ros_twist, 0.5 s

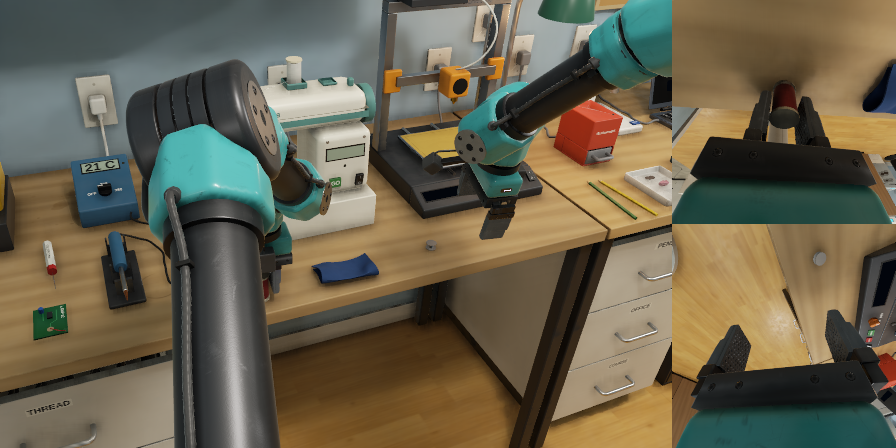R 698 -286 149, 20 -1 -98, 98 -7 20, 94. L 736 80 36, 0 0 -100, -1 -100 0, 31. Camera -64 214 699, 79 -26 -56, -29 -96 3

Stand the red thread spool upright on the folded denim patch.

right_twist: {linear: {x: 0.000, y: 0.000, z: 0.000}, angular: {x: 0.00, y: 0.00, z: 0.00}}
right_gripper: {position: 0.094}
left_twist: {linear: {x: 0.003, y: -0.022, z: 0.053}, angular: {x: 0.00, y: 0.00, z: 0.00}}
left_gripper: {position: 0.023}
